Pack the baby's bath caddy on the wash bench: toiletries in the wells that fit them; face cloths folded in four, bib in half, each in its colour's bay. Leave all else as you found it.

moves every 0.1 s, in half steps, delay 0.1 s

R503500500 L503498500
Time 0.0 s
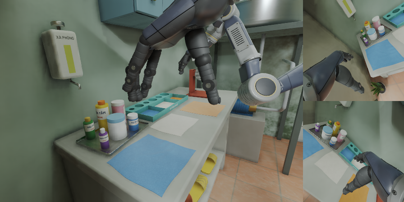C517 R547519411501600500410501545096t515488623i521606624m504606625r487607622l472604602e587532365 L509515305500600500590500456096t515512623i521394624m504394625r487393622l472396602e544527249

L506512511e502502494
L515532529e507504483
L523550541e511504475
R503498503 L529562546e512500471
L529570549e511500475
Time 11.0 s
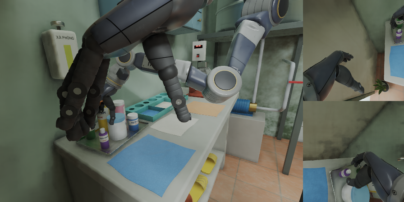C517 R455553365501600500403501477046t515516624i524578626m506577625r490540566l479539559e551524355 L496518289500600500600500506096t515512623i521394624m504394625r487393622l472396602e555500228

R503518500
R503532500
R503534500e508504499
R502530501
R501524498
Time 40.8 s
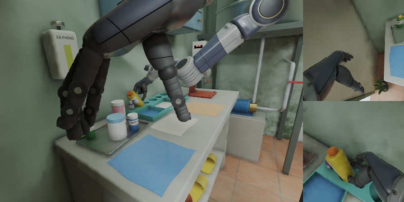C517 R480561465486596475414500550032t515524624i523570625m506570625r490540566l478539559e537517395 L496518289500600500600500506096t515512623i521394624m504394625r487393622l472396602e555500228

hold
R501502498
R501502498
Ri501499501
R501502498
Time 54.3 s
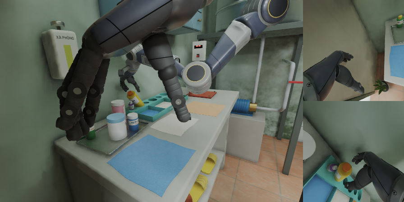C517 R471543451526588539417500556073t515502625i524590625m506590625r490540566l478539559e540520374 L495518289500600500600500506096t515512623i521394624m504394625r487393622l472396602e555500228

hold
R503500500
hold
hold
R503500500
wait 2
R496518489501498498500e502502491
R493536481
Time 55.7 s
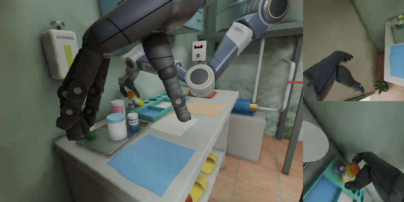C517 R471551449527588540417500555073t515502625i524590625m506590625r490540566l478539559e543523373 L496518289500600500600500506096t515512623i521394624m504394625r487393622l472396602e555500228

hold
hold
hold
R502498501
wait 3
R503498500t500508500i500491500m500492500
Rt500511500i500487500m500488500
Rt500511500i500488500m500488500
Rt500510500i500488500m500488500
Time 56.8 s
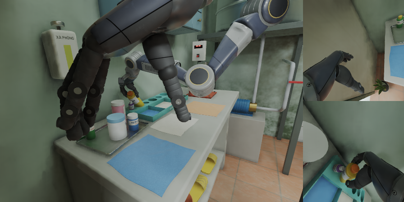C517 R471551449527588540417500555052t515512625i524579625m506580626r490540566l478539559e543523373 L495518289500600500600500506096t515512623i521394624m504394625r487393622l472396602e555500228

Rt500510500i500503500m500502500
Rt500503500i499499500m500498499
Rt501512498i499494499m500493498r500501498l501500498
Rt502519496i498485498m500485496r500500497
Rt502523495i499486497m500486496r500500497l501501497
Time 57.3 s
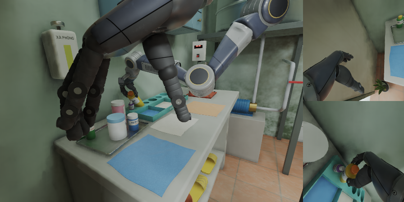C517 R471551449527588540417500555047t515515625i524577625m506578625r490540564l479539557e543523373 L495518289500600500600500506096t515512623i521394624m504394625r487393622l472396602e555500228

Rt502526494i499484497m500484496r500500497
Rr500500497l501500498
Rr500500497l500500498
Rr500500497l500500498
hold
Rr500501497l500501498
R503488500499500502500
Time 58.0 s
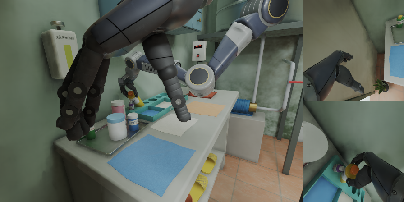C517 R471551449527588540417500555046t515515624i525575625m506577625r490540559l479540554e543523373 L495518289500600500600500506096t515512623i521394624m504394625r487393622l472396602e555500228

R502472501493500505500
R505458507485500511500r499501499l500501499
R511452518478500516500
R517456523474500517500
R520466526470500519500r500502499
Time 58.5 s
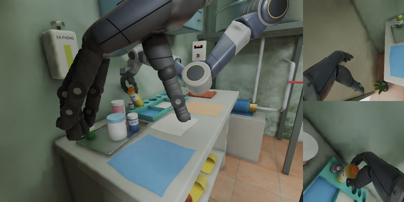C517 R472542451518594528416500555046t516515624i525575625m506576625r490542557l478541552e538519375 L495518289500600500600500506096t515512623i521394624m504394625r487393622l472396602e555500228

R520478526470500519500
R520488526472500520500
R521496524473500519500
R522498527471500517500e485478529
R521502524473500519500e486480531
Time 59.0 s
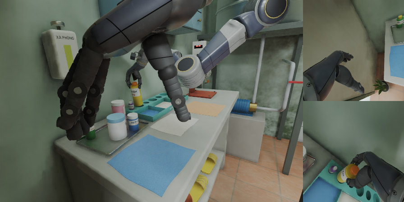C517 R476539456502600503416500555046t516515624i525575625m506576625r490543556l478542551e535515381 L495518289500600500600500506096t515512623i521394624m504394625r487393622l472396602e555500228

R518504521477500517500
R515502516485502511500
R509498505493502505500
hold
R501496498
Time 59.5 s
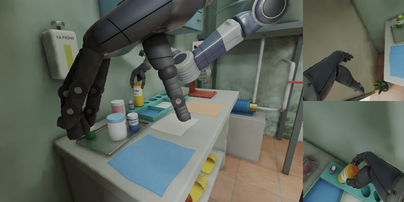C517 R479541461490598485417500555046t516515624i525575625m506576625r490543556l478542551e533512387 L495518290500600500600500506096t515512623i521394624m504394625r487393622l472396602e555500228

hold
R503498503
R505502507
R505504507
R505506504
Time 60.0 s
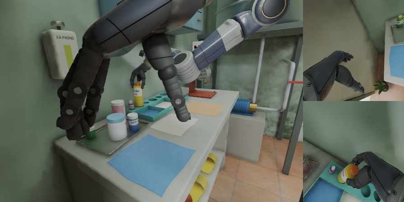C517 R479541462490598485417500555046t516515624i525575625m506576625r490543556l478542551e533512388 L495518290500600500600500506096t515512623i521394624m504394625r487393622l472396602e555500228

R504508501
R504510498
R504510498
R503508500
R503506500
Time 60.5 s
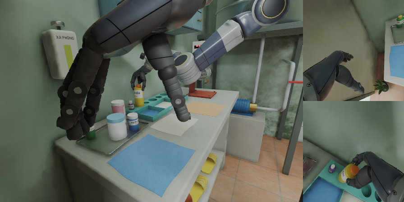C517 R480545462490598485417500555046t516515624i525575625m506576625r490543556l478542551e534513388 L495518290500600500600500506096t515512623i521394624m504394625r487393622l472396602e555500228

R501506498
R503506497
R503506497
R501506498
R501506498
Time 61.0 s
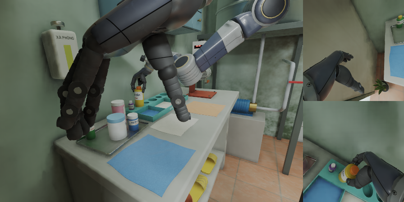C517 R480548462490598485417500555046t516515624i525575625m506576625r490543556l478542551e535514387 L495518290500600500600500506096t515512623i521394624m504394625r487393622l472396602e555500228

R503508500
R503496500
hold
hold
hold
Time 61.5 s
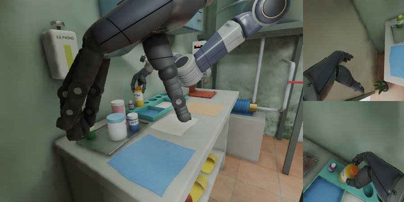C517 R480548462490598485417500555046t516515624i525575625m506576625r490543556l478542551e535514388 L495518289500600500600500506096t515512623i521394624m504394625r487393622l472396602e555500228

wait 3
R503500500
R503504500
R501508498
R500510500
hold
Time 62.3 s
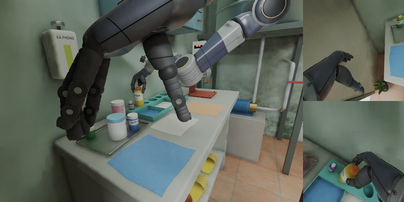C517 R479548462490598485417500555046t516515624i525575625m506576625r490543556l478542551e535515388 L496518289500600500600500506096t515512623i521394624m504394625r487393622l472396602e555500228

R504498501
hold
hold
hold
hold
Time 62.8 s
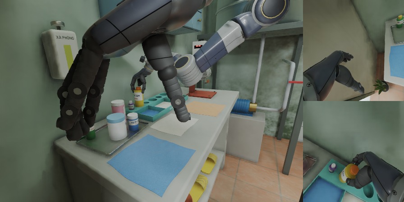C517 R479548462490598485417500555046t516515624i525575625m506576625r490543556l478542551e535515388 L495518289500600500600500506096t515512623i521394624m504394625r487393622l472396602e555500228

hold
R504500501t500515498i498492499m500493498
Rt500501500i500499500m500499500
Rt500499500i500501500m500501500
Rt500498500i500503500m500502500
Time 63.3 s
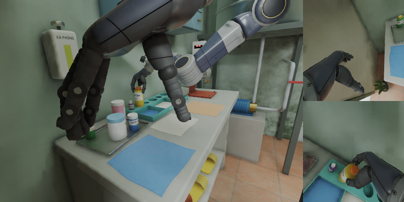C517 R480548462490598485417500555048t516513625i525576625m506577625r490543556l478542551e535515388 L495518289500600500600500506096t515512623i521394624m504394625r487393622l472396602e555500228

Rt500497500i500504500m500504500
Rt500494500i500507500m500507500r500499502l500499501
Rt499495500i499508500r500497503
R501498498t499498500i499505500r500497504l501498505
Ri499501500r500499506l500500504
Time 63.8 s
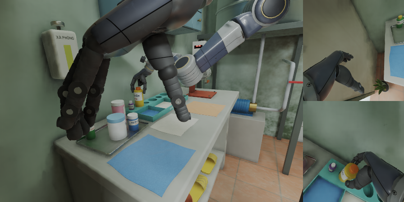C517 R480548462490598485417500555063t516507625i524586625m506585625r490540559l478540553e535515388 L495518289500600500600500506096t515512623i521394624m504394625r487393622l472396602e555500228

Rr500500505l500499503
R501486498r500499503l500500502
R501462493500498500500r500500502
R493448475501498498500r500500502l501500502
R475454446505496497500
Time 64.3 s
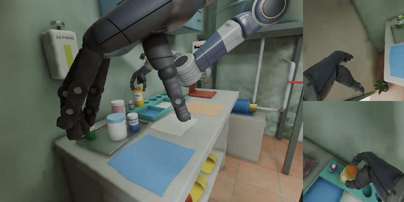C517 R479543461490598485416500555062t515508625i524585625m506585625r490540564l478540557e534514388 L495518290500600500600500506096t515512623i521394624m504394625r487393622l472396602e555500228

R464470423507494495500
R460488409507494495500r500500501l500500501
R458500405507494495500e513508437
R454504407508494494500
R450504408508494494500
